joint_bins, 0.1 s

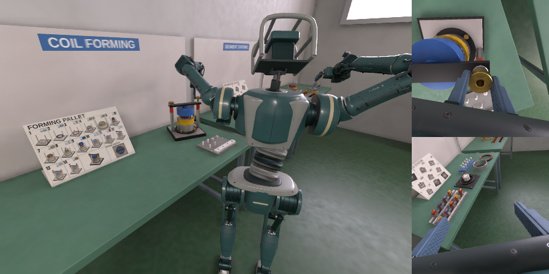R joints 33 138 -4 133 -78 34 48, 403 -321 444, 89 0 -47, 1 -100 0, 110. L joints -36 133 21 73 -51 81 25, 492 460 264, 0 0 -100, 40 -92 0, 35. Torso joints 366. Base. Camera -817 103 599, 88 20 -43, 23 -97 2

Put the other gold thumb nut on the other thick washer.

128 128 128 128 128 128 128 255 129 130 124 129 131 125 150 0 128 128 128 128
